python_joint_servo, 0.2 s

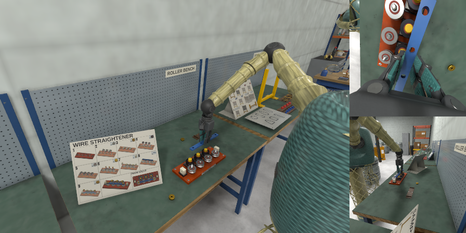R joints 133 57 22 125 -87 -55 -16, 571 -361 130, 0 -1 -100, 94 -35 0, 24. Torso joints 774. Base. Camera 290 603 808, 41 -79 -46, -88 -47 2
arm.servo_j([2.329, 0.988, 0.390, 2.178, -1.513, -0.952, -0.277])
arm.gripper.move(0.024)
torso.move(0.774)
base.move(0.000, 0.000, 0.000)

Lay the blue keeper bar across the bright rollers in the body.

arm.servo_j([2.292, 0.921, 0.436, 2.247, -1.538, -0.923, -0.141])
arm.gripper.move(0.015)
